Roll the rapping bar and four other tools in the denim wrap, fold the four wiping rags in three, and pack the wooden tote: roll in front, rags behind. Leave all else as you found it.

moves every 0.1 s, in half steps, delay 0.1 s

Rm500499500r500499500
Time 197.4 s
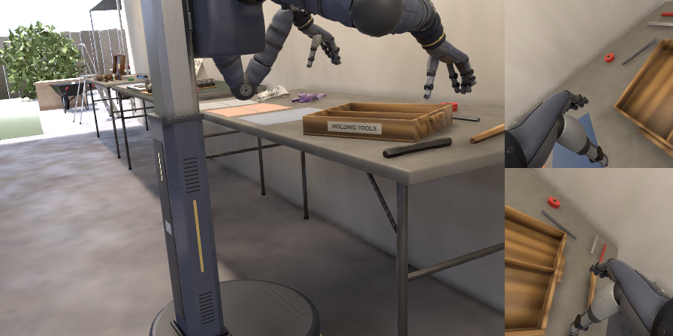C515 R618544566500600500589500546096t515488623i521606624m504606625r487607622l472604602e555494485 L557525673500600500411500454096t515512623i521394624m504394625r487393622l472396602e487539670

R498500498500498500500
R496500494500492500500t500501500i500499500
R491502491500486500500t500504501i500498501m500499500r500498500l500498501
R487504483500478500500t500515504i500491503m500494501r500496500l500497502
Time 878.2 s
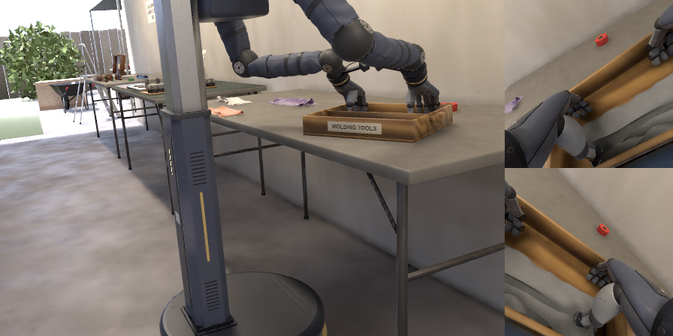C515 R616569614497600506564497577064t515503624i521582626m504582625r487583621l472585609e553507532 L578569644506600498436502423064t515497623i521418626m504418625r488418621l472415610e491520670

Rt499504500 Lt500495501
Rt499505500 Lt500494500
Rt499506500 Lt500494500
R502500502t500507500 L502500502t499494500
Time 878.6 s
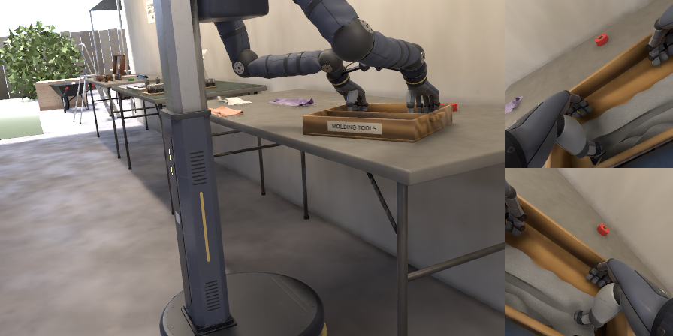C515 R616569614497600505564498577061t515506624i521582626m504582625r487583621l472585609e553507532 L578569644506600498436502423059t515492624i521418626m504418625r488418621l472415610e491520670

R502496502t500507500 L502496502t499495500
R502488502t500506500 L502488502
R500478502t499504500 L504480502502502500500t500498500
R500466502t500500501 L504468502t500501500
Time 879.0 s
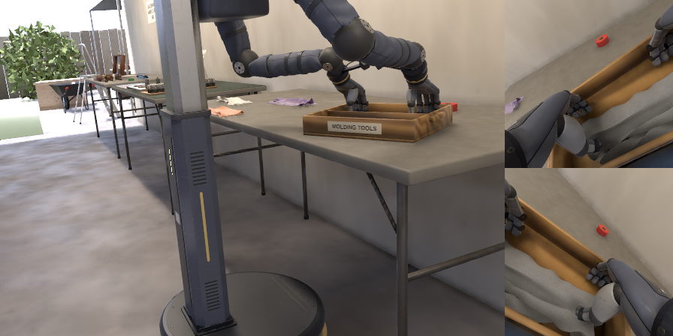C515 R617568614497600506564497577054t515513624i521582626m504582625r487583621l472585609e553507532 L579568644506600498436502423054t514487624i521418626m504418625r488418621l472415610e491520671

R500454500t500499500 L502458502
R500442498500502502500t500498500 L500446502498500500500
R498434496 L498436502498500502500
R496432496498500502500 L500432502498500502500t501501500e517494507
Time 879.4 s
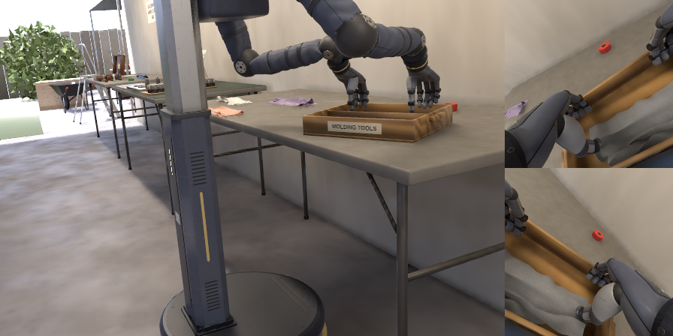C515 R616557614497600506565498576055t515512624i521582626m504582625r487583621l472585609e555505529 L579558645506600498435502424055t514488624i521418626m504418625r488418621l472415610e492520671

R496436498496500502500 L502432502498500502500e521492507
R498450500 L502446504498500502500
R498466500498500502500 L500466502
R498484500 L500482502
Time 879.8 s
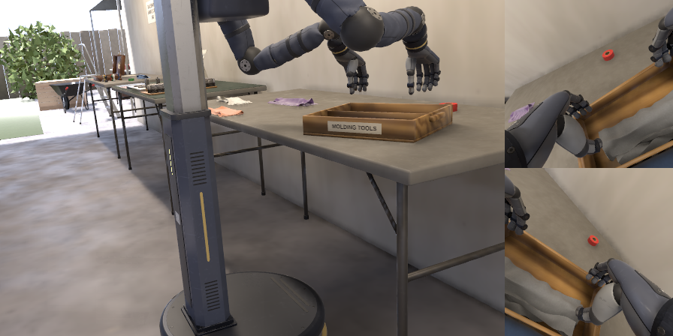C515 R616545613496600504565500576056t515512624i521582626m504582625r487583621l472585609e557501527 L579545645505600496435500424056t515489624i521418626m504418625r488418621l472415610e496518672

hold
R500498502
hold
hold
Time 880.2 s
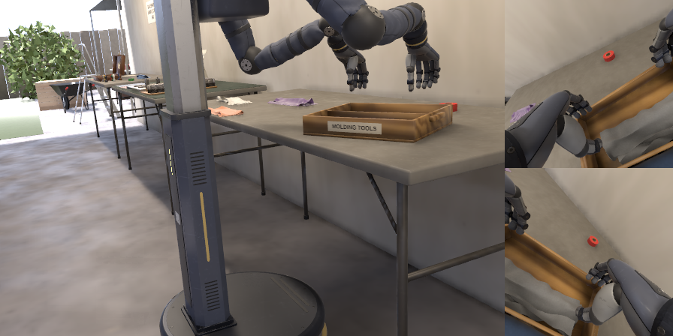C515 R616543613495600504565500576056t515512624i521582626m504582625r487583621l472585609e558501527 L579544645505600497435500424056t515489624i521418626m504418625r488418621l472415610e496518672

hold
R498510496t501502500i500499500r500498500l500498500 L498510494t500498500i500501500m500501500r500501500l500502500
R496520494502500500500t501507500i500497500m500498500r500494500l500494500 L497520490t500493500i500503500m500502500r500506500l500506500
R489536491t500505500i500495500m500495500r500495500l500496500 L495538482500500498500t500495500i500505500m500505500r500505500l500503500
R485550487504500502500t500505500i500495500r500495500l500496500 L494550476498500496500t500495500i500505500m500505500r500505500l500503500
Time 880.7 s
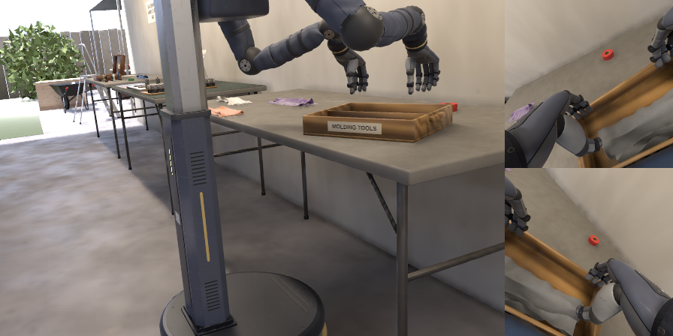C515 R615546613495600505565500576050t515515624i521580626m504581625r487579621l472581610e557501526 L579547644505600497435501424051t515485624i521420626m504419625r488421621l472419610e496519671

R483560487t500504500i500495500m500495500r500495500l500496500 L494560474498500496500t500496500i500505500m500505500r500505500l500503500
R487562487i500495500m500495500r500495500 L496560476i500506500m500505500r500505500
R491556493502498500500t500503500i500495500m500495500r500496500l500496500 L497556482500500498500t500497500m500505500r500504500l500503500e493504492
R496548494t500501500i500498500m500499500l500497500 L499548490t499500500i500502500m500501500l500504500e496502498
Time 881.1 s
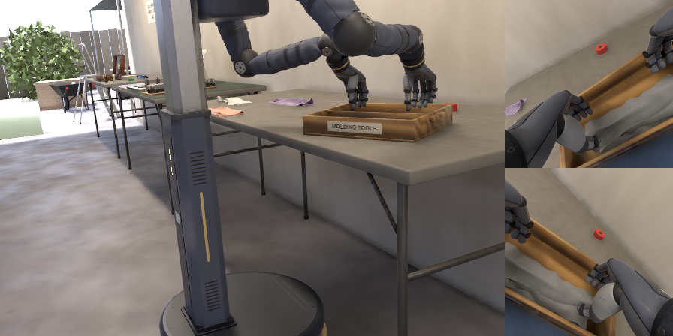C515 R612559610494600506565499576039t515520624i521574626m504574625r487573621l472577610e553504525 L578559639507600496435501424039t515481624i521427626m504426625r488427621l472423610e492520668

R498542496t500507499i500496499m500499500 L500540498t500494499i500504499m500501499e496500498
R498536498t500502500i500498500 L500536498t500498500i500501500m500501500l500501500e496500496
R498526498t500507498i500495499m500497499 L500526498t500496500i500503500m500502500l500501500
R498516500t500501500i499500500m500499500r500496500l500496500 L498516500t500501500i500499500
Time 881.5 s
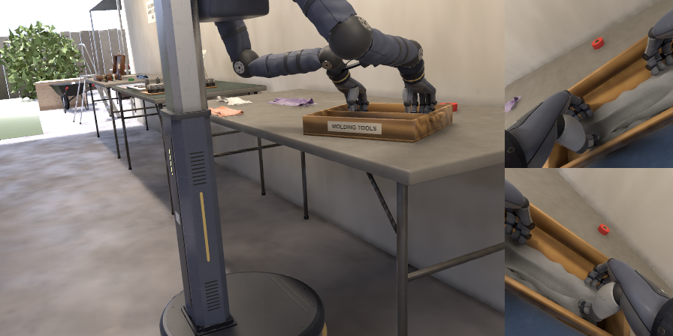C515 R612567610494600507564498577033t515524624i521570625m504573625r487572621l472574610e551505526 L578568638507600496435501424033t515477624i521430625m504428625r488428621l472426610e492520667

R498508500t500498500i500502500m500499500r500500501l501500500 L498508500t500501500i500499500
Rt500496501r500501500l500501500
R500500500 L500500500
Rt500497501
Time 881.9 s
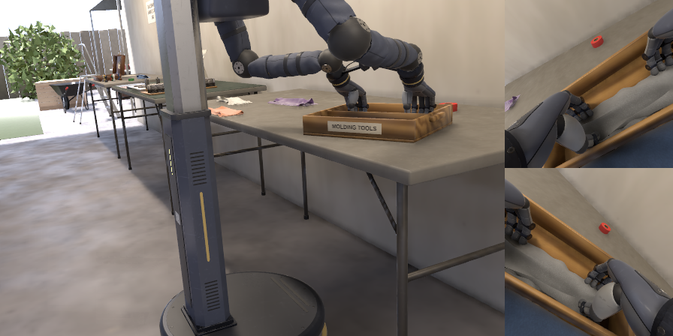C515 R611569610494600507564498577033t515523624i521571625m504571625r487572622l472574610e550506526 L578569638507600496435501424033t515477624i521429625m504429625r488428621l472426610e491520667

Rt500502500i500497500m500496500r500497500l500497500 Lt500497501i500503500m500503500r500503500l500503500
Ri500499500m500499500r500495500l500495500 Lt500497500m500501500r500506500l500506500
Rt500509499i500496500m500498500r500495500l500495500 Lt501490498i500506499m500503499r500507500l500506500
Rt500501500i500500501 Lt501483496i499510498m500505499r500506500l500506500
Rt500506499i500497500m500498500r500497500l500497500 Lt501486497i500508498
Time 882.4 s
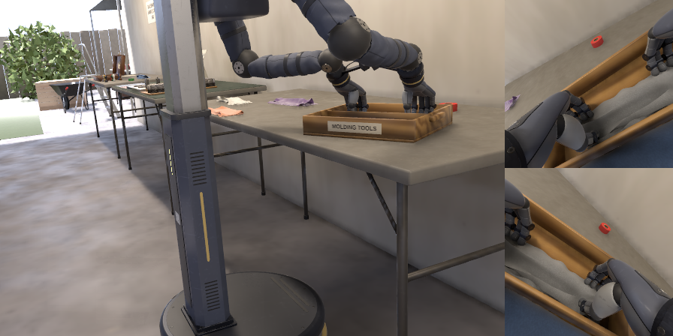C515 R611569609494600507564498577026t515528624i521569625m504569625r487567622l472569610e550506526 L578569638507600496435501424023t516471623i521434625m504431625r488434622l472432610e491520667

Rt501511497i500493498m500495499r500496500l500496500 Lt500493499r500503500l500503500
Lt500501500i500501500m500502500r500503500l500503500
Rt500506499i500496499r500497500l501497500 Lt499504502i500500501r500504500l500503500
Rt499498501m500499500r500498500l501498500 Lt499505502i500499501l500503500
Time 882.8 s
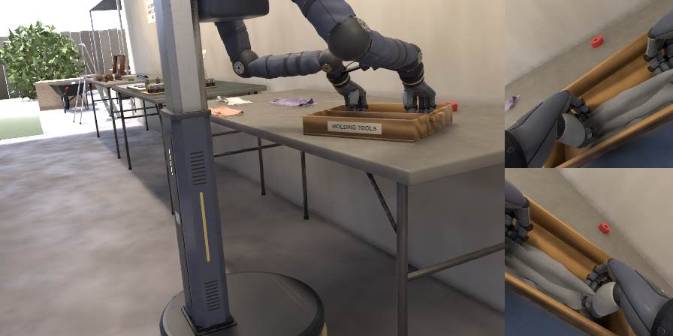C515 R611569609494600507564498577011t516537621i521562624m504565624r488563622l472565610e550506526 L578569638507600496435501424009t516462622i521440624m504436624r488439622l472437610e491520667

Rt499495502i500501501l500498500 Lt499505502
Rm500500501r500498500l500498500 Lm500501501r500502500l500502500
Rt500496501
Rr500498500l500498500 Ll500502500
Rm500499500 Lt500501500r500501500
R500502500t500498501 Lr500501500
Ri500501501 L500502500t500501500i500500501
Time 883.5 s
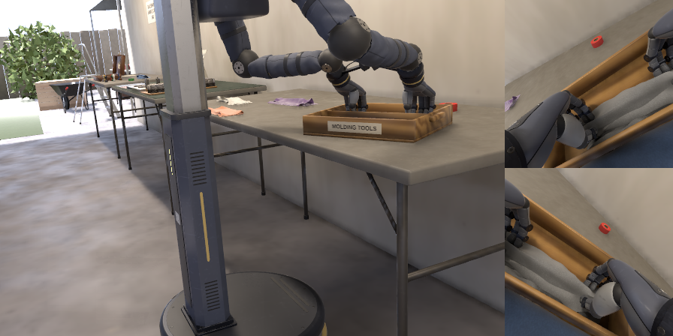C515 R611569610494600507564498577017t516532623i521563625m504564625r488560622l472561610e550506526 L578569638507600496435501424014t515468624i521439625m504437625r488442622l472441610e491520667

R500504500 L500504500
R500504500r500499500 L500506500
Rt499499500i500499499l500499500 L500506500r500501500
Rm500499500r500499500
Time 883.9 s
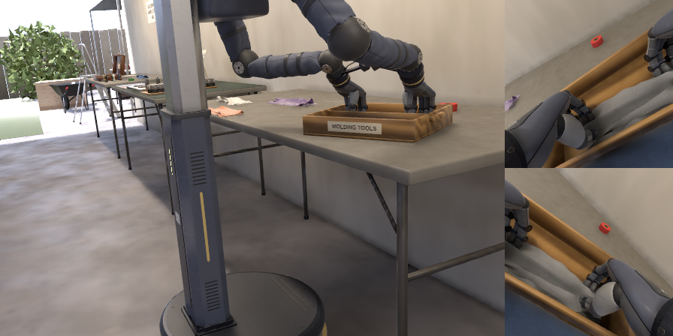C515 R611569610494600507564498577018t516531624i521564626m504563625r488559622l472561610e550506527 L578570638507600496435502424015t515468624i521439626m504438625r488443622l472441610e491520667

R500506500i500499500
hold
R502502502t500498500i500501500m500501500r500502500l500502500 L500502502t500502501i500499500m500499501r500498500l500498500
R504500504t500497500i500502500m500502500r500505500l500505500 L502498504i500498500r500495500l500495500
R504498506t500492500i500507500m500508500r500509500l500508500 L505498508t500509500i500491500m500492500r500490500l500488500
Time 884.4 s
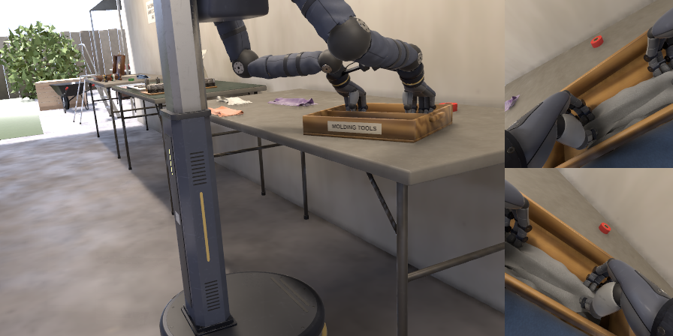C515 R612569610494600507564498577018t516530624i521564625m504563625r488559621l472561610e550506527 L578569638507600496435502424016t515469624i521439626m504438625r488443622l472440610e491520667

R504498506t499497500i500503500m500504500l500507500 L507498508t500502500i500497500m500498500r500493500l500494500
R504498506t499491500i500507500m500508500r500510500l501509500 L507498508t500509500i500491500m500491500r500488500l500489499
R504500506t499494501i500503500m500503500r500505500l500506500 L504498506t500502500i500499500m500499500r500496500l500497499
R504500506t500490500i500506500m500506500r500507500l500508500 L504498506t500507500i500492500m500492500r500491500l500492500
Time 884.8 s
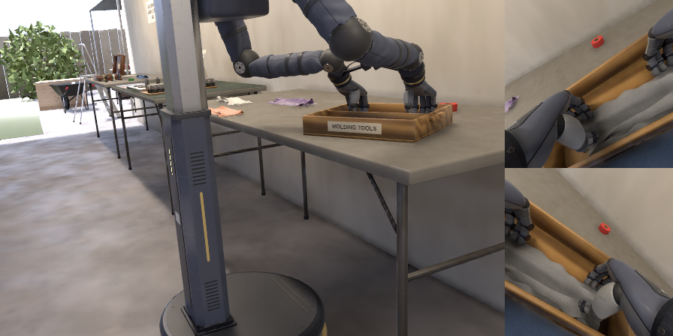C515 R613569611494600507564498577032t515523624i521570625m504571625r487570622l473571610e551506528 L579569639507600496435501424030t515476624i521431626m504431626r488431622l472429609e492520668

R507500508t500494500i500502500m500502500r500503500l500504500 L506500506t500501500i500499500m500499500r500499500l500499500
R507500508t500492500i500505500m500505500r500505500l500505500 L507500508t500506500i500494500m500494500r500494500l500494500
R505500508i500503500m500503500 L505500508t500501500i500499500m500499500r500499500l500499500
R504500506t500494500i500504500m500504500r500504500l500504500 L504500506t500506500i500494500m500494500r500494500l500494500
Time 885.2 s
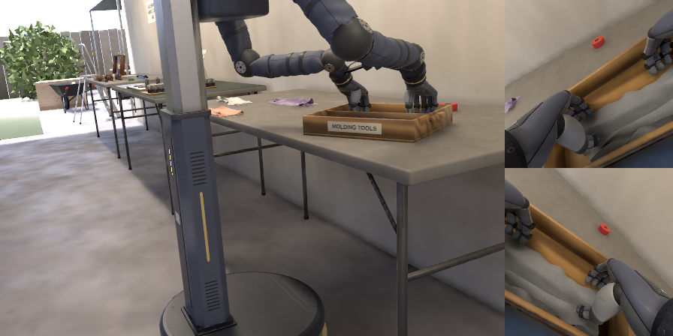C515 R614569613494600507564498577046t515514624i521575625m504575625r487576622l472578610e552506530 L580569641507600496435501424039t515480624i521426626m504426626r488425622l472423609e493520668

R504500506t500495500i500503500m500503500r500504500l500504499 L504500506t500501500i500499500m500499500r500499500l500499500
R504502506t500496500i500504500m500503500r500504500 L506498506t500505500i500495500m500495500r500495500l500495500
R504504506t500498500l500502500 L504500506
Rt501500500 L502500504
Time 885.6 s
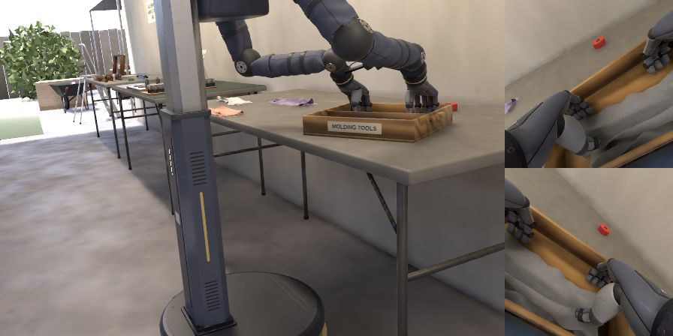C515 R615569614494600507564498577056t515509624i521579625m504579625r487580622l472582609e553507531 L582569642507600496435502424047t515484624i521422626m504422626r488421622l472419609e493520669

R502504502t500502500
Rt500504500
Rt500505500
Rt500506500
hold
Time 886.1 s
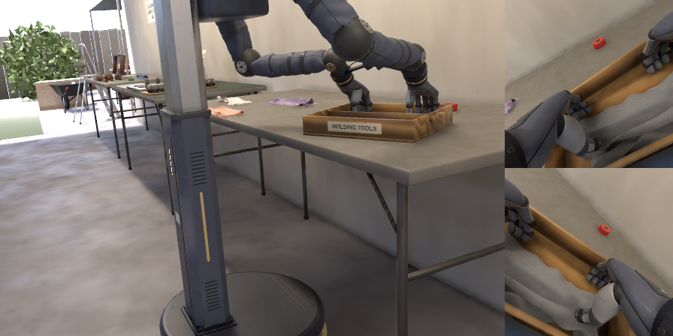C515 R615569614494600507564499577056t515509624i521580625m504580625r487581622l472583609e553507532 L582569642507600496435501424051t515486624i521420626m504420626r488420622l472417609e493520669

Rt500506500
R500500500 L502498500
R498498500t499505500 L500494500
R498490500502502498500t499504500 L500486500502498498500
R498480500t499502501m500501500 L498480500
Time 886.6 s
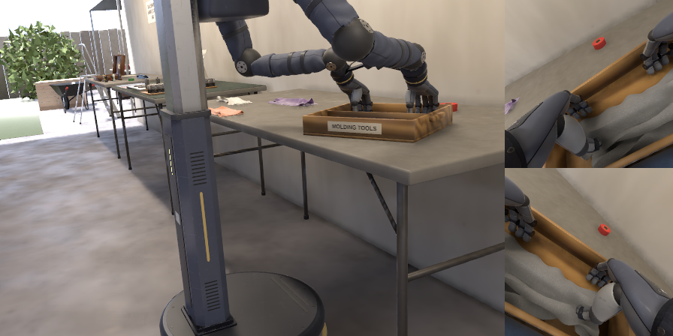C515 R615569614494600507564499577051t515514624i521580625m504580625r487581622l472583609e553507532 L582568642507600496435502424051t515486624i521420626m504420626r488420622l472417609e493520669

R500468498502500498500t500500501 L498470500502500498500t500501500i500499500r500499500
R500460498t500498500 L496458502t501500500i500500499r500501500
R500448498500500498500t500497499i500501500m500501500r500501500l500501500 L492446505500500502500t500501500i500499500m500499500r500499500l501499500
R500436498498500498500i499500500m500500501r500501500 L490436507
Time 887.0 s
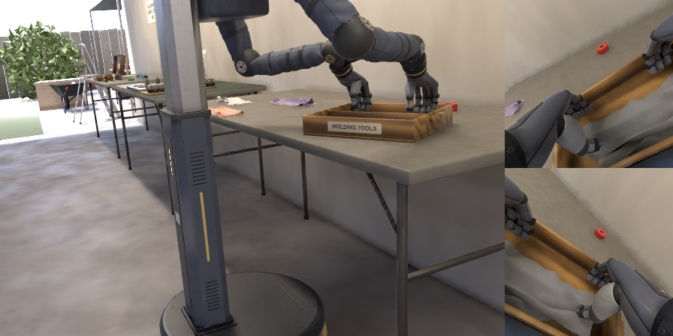C515 R615562614496600508565497576051t515515625i521580625m504581625r487581622l472583610e553506529 L581561643509600497436503423052t515487624i521420625m504420626r488420622l472417609e493520669

R502432498496500500500t501497500i500501500m500501500r500502500l500502500 L490432507498500504500t500502500i500498500m500498500r500498500l500498500e511496511
R502432500496500500500i500501500r500501500 L491436509
R502444502496500500500 L493448509500500504500
R502462500 L494466504
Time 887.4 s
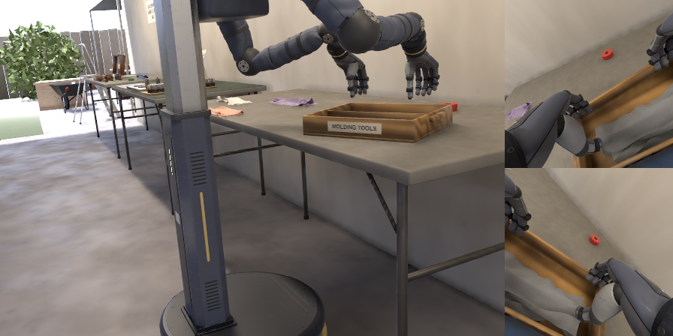C515 R615547613497600505565498576055t515511624i521581625m504582625r487583622l472585609e556503527 L579547644507600496436501423055t515488624i521418625m504418626r488418622l472415609e494519671

R500480498 L498482500
hold
L500498500
hold
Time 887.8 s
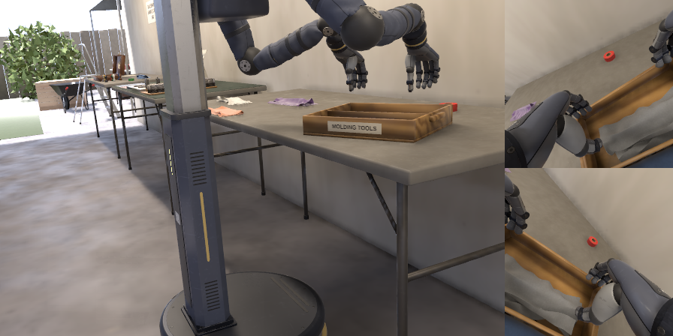C515 R615544613496600505565499576056t515511624i521582625m504582625r487583622l472585609e557501526 L579543644505600496436501423055t515488624i521418625m504418626r488418622l472415609e496519671

Rt500501500i500499500m500499500r500499500 Lt500499500i500501500m500501500r500501500
R498506500t500504500i500498500l500498500 L500506498t500496500i500502500l500502500
R496514498t500509499i500495500m500498500r500495500l500495500 L500514494t500491499i500504500m500503499r500505500l500505500
R494528494500500502500t500505500i500495500m500495500r500495500l500496500 L497528488t500495500i500505500m500505500r500505500
R491542491t500504500i500495500m500494500r500494500l500496500 L497542484t500496500i500506500m500506500r500505500l500505500
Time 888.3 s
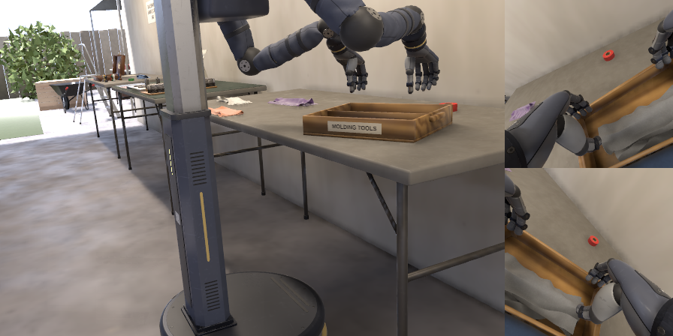C515 R615546613496600505565499576047t515517624i521578625m504580625r487580622l472581610e557501526 L579545644505600496436501423047t515483624i521421625m504420625r488421622l472419609e495519671

R489554489t500503500i500495500r500495500l500496500 L499552482500500498500t500497500i500505500r500505500l500504500
R489560489502500500500i500495500m500495500r500495500l500496500 L501556482t500497500i500505500m500505500r500505500l500504500
R491556491t500503500i500495500m500495500r500495500l500496500 L501556484t500497500i500505500m500505500r500505500l500504500e492502495
R493550492502500500500t500503500i500495500m500495500r500495500l500496500 L499552488498500498500t500497500i500504500m500505500r500505500l500504500e494502498
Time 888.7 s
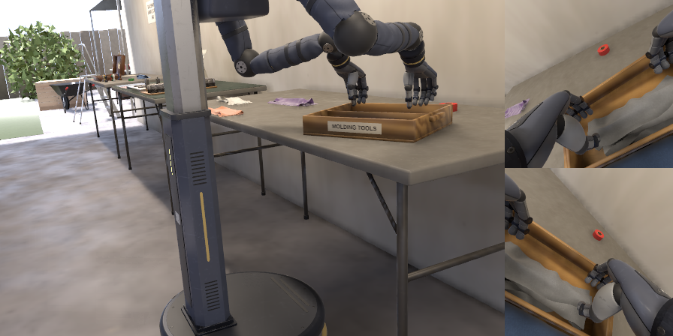C515 R613557611495600505565499576038t515520624i521572625m504573625r487573622l472577610e553504525 L578557640506600496436501423037t515479624i521427625m504426625r488427622l472424609e493520668

R496542496t500503500i500497500m500496500l501496500 L500546494t500497500i500504500m500504500l500505500
R498538498t499503500l501496500 L498542498t500501500i499500500m500501500
R498532500t500501500i500499500m500499500 L498534498t500495499i500502499m500501499
R498526500t500507499i500496499m500498500 L496528500t500498500i500501500m500501500
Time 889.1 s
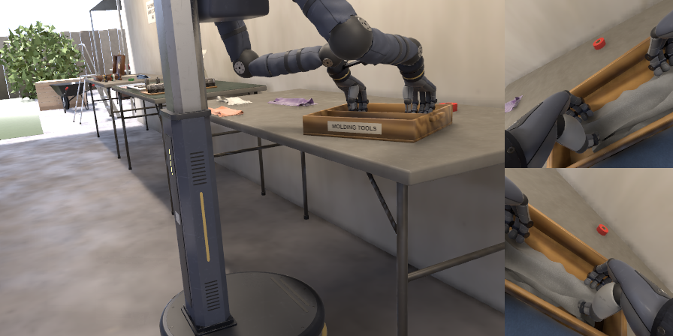C515 R612566610495600506565499576030t515523624i521568625m504569625r487569622l473572610e551506526 L578566639507600496436501423032t515477624i521431625m504431625r488431622l472429609e492520667

R498518500500500500500t500502500i500499500m500499500r500496500l500495500 L498518500t500495500i500503500m500502500r500505500l500505500
R498512500t500508498i500496499m500497499r500494500l500494500 L500510500t501490498i500505499m500503499
Rt501512497i500494499m500496499r500494500l500494500 Lt501485496i500509498m500505499r500505500l500505500
Rt501509498i500495499m500497499 L500502500t500490497i500506499r500504500l500504500
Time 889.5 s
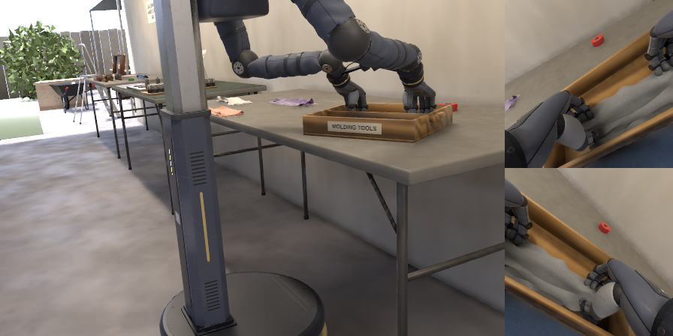C515 R612569610495600506565498576022t515528623i521565625m504567624r487565622l473566610e550507527 L578570638507600496436501423020t516469623i521435624m504433624r488435622l472433609e491521667

Rt500503500i500498500m500498500r500498500 Lt500499500i500502500
R500504498t500498501r500498500l500498500 Lt499504502i500499501r500503500l500503500
Rt499496501i500501500m500500501r500498500 Lt499506502i500498501m500500501
Rm500500501r500498500l500498500 Li500499501m500501501r500502500l500502500
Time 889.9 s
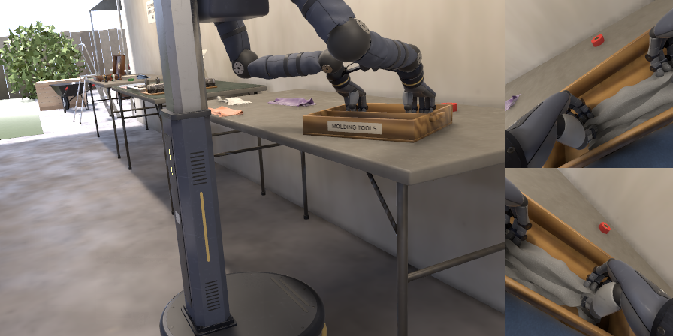C515 R612569610495600506565498576014t516534622i521562624m504564624r487561622l473563610e550507527 L578570639507600496436501423013t516466623i521438624m504436624r488439622l472437609e491521667

Rt499497501i500500501 Lt500502501r500502500l500502500
Rt500497501i500500501 Lt500501501r500502500
Rt500496501 Lm500501500r500502500
Rt499497501m500499500r500499500l500499500 Lt500501500i500501500l500501500
Lr500502500
Rt499497501r500499500 Ll500501500
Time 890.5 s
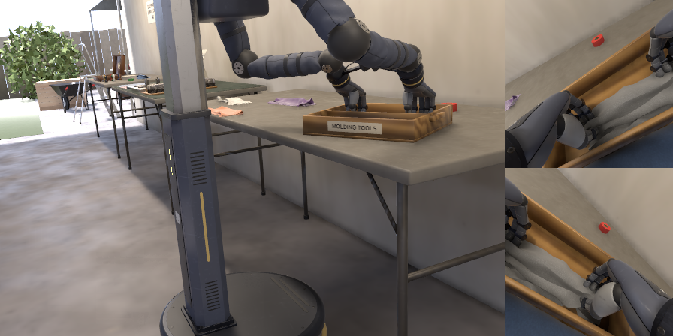C515 R612569610495600506565498576016t516532623i521563625m504564625r487559622l473561610e550507527 L578570639507600496436501423015t516468624i521438625m504438625r488442622l472440609e491521667

hold
Rr500499500l500499500 L500504500502500500500
R500506500 L500504502t500502500
R500508500500500500500 L500506502t499502501
R500508500 L500508504
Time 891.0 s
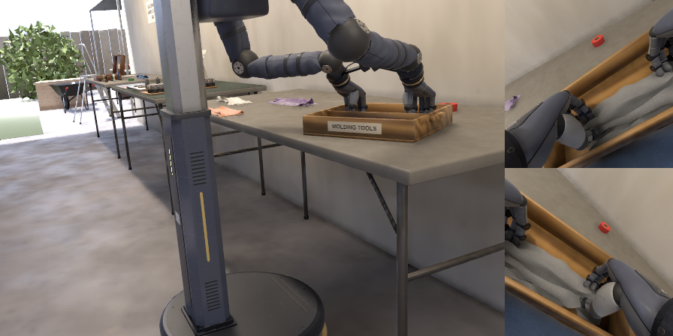C515 R612569610495600506565498576017t516531623i521563625m504563625r487558622l473560610e550507528 L578570639507600496436502424015t516469623i521439625m504438625r488443622l472441609e491521667

L500508502
R500508500500500500500m500500501 L500508502502500500500
hold
hold
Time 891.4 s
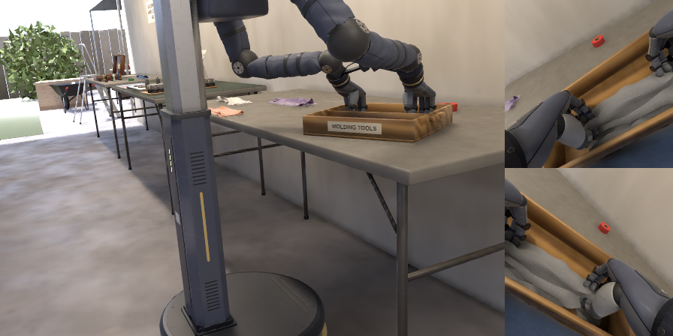C515 R612569610496600507565498576017t516531623i521563625m504563625r487558622l473560610e550507528 L578570639508600497436502424015t516469624i521439625m504438625r488443622l472441609e491521667

R502510502 L502510506
R502510506t499497501i500502500m500502500r500503500l500503500 L505510508t499503500i500498500m500498500r500497500l500497500
R504508506t499493501i500507500m500507500r500509500l500510500 L505510510t500507501i500492501m500493501r500489500l499489500
R504510506t500496501i500505500m500506500l501507500 L507510510t500504500i500494500m500495500l500490500
R504510506t500491500i500509500m500509500r500513500l500512500 L507508510t499510500i500490500m500490500r500492499l499487500
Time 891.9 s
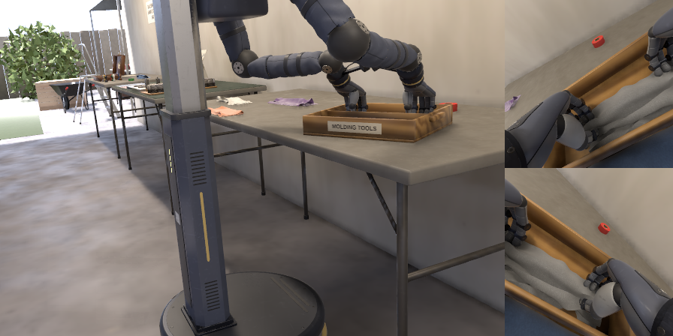C515 R613569611496600507565498576022t515528624i521565625m504565625r487561622l472564610e551507529 L578570639508600497436502424020t516471624i521436625m504436625r488439622l472437609e491520667

R504510506t500495500i500503500m500503500r500506500l500506500 L507510508t499505500i500498500m500497500r500495499l501495500
R504510506t500490500i500506500m500506500r500508500l500509500 L507510510t499511500i500493500m500492500r500491500l501492500
R504510504r500504500l500504499 L505508510i500497500m500496501r500493500l501496500
R504510504t500490500i500505500m500506500r500506500l500506499 L505508510t499511501i500494500m500492501r500493500l500494500
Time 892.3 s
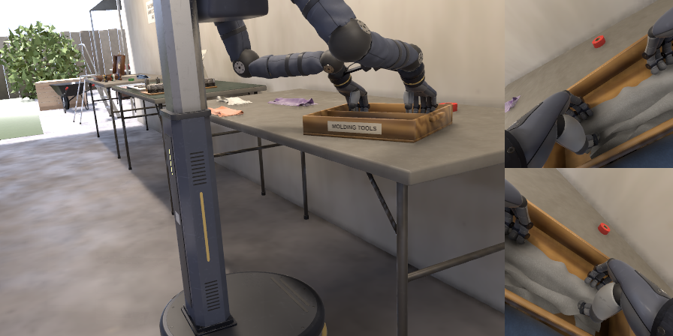C515 R614569612495600506565498576036t515521624i521572625m504572625r487573622l473574610e552507530 L580570641507600496436502424035t515478624i521429626m504429625r487429621l472425610e492520668

R504510506t500490500i500504500 L505508508t499510501i500496500
R504510506t500490500i500504500m500504500r500504500l500504500 L505508508t499510501i500495500m500495500r500496500l500496500
R502510504t500490501i500504500m500504500r500504500l500503500 L505510508t498510500r500497500l500497500
R502508504l500503500 L505510508t498510500i500497500m500497500r500496500l500497500
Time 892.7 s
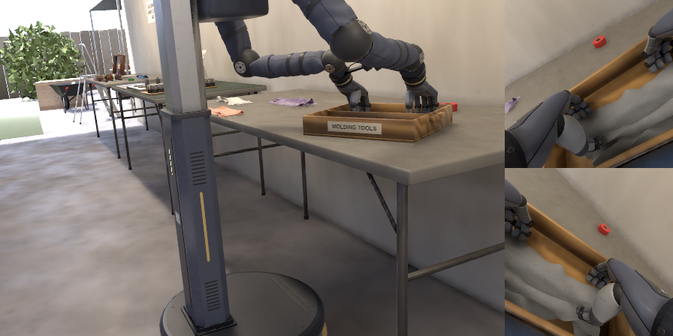C515 R615569614495600506565498576050t515513623i521578625m504578625r487579622l473580609e553507532 L581570642507600496436502424049t516486624i521422625m504421626r487422621l472419610e493520668

R502510502i500502500 L502510506i500498500m500498500
R502510500 L500510504
Rt500498500 Lt498504500
Rt500499500 Lt498503500
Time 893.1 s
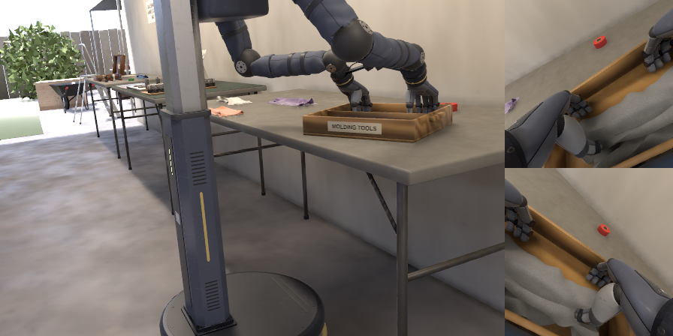C515 R616569615495600506565498576058t515508624i521581625m504581625r487581622l473583609e553507533 L582570643507600496436502423058t516491624i521419625m504419626r487418621l472416610e493520669

Rt500501500 Lt498502500
Lt498501500
Rt500502500
Rt500504500i500499500m500499500r500499500l500499500 Lt499497500i500501500m500501500r500502500l500501500
R500508500t500504500i500498500r500494500l500494500 L500510502t499495500i500502500r500506500l500506500
R504508504t500510500i500495500m500498500 L502508506t499496500m500503500r500503500l500502500
R506508506t500502500i500499500m501500500r500498500l500498500 L505508508m500501500r500505500l500505500
